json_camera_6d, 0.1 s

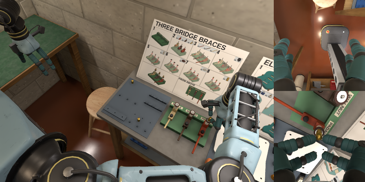R 309 113 680, -3 58 81, 2 -81 58, 9, tips 19 -13 109, 19 13 109, -19 12 109, -19 -12 109. L -404 -112 695, -2 59 81, 86 43 -29, 112, tips 19 66 131, 19 -66 131, -19 -66 131, -19 66 131. Base. Camera 1553, 2 -59 -81
{"right": {"position": [0.309, 0.113, 0.680], "rotation": [-0.999, -0.033, -0.010, 0.021, -0.811, 0.585], "gripper": 0.009, "thumb": [0.019, -0.013, 0.109], "index": [0.019, 0.013, 0.109], "middle": [-0.019, 0.012, 0.109], "ring": [-0.019, -0.012, 0.109]}, "left": {"position": [-0.404, -0.112, 0.695], "rotation": [0.517, -0.684, 0.515, 0.855, 0.431, -0.288], "gripper": 0.112, "thumb": [0.019, 0.066, 0.131], "index": [0.019, -0.066, 0.131], "middle": [-0.019, -0.066, 0.131], "ring": [-0.019, 0.066, 0.131]}, "base": [0.000, 0.000, 0.000]}

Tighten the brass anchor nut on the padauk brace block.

{"right": {"position": [0.305, 0.104, 0.686], "rotation": [-0.811, 0.461, -0.361, -0.585, -0.666, 0.464], "gripper": 0.009, "thumb": [0.019, -0.012, 0.109], "index": [0.019, 0.012, 0.109], "middle": [-0.019, 0.012, 0.109], "ring": [-0.019, -0.012, 0.108]}, "left": {"position": [-0.404, -0.112, 0.695], "rotation": [0.517, -0.684, 0.514, 0.856, 0.430, -0.288], "gripper": 0.112, "thumb": [0.019, 0.066, 0.131], "index": [0.019, -0.066, 0.131], "middle": [-0.019, -0.066, 0.131], "ring": [-0.019, 0.066, 0.131]}, "base": [0.000, 0.000, 0.000]}
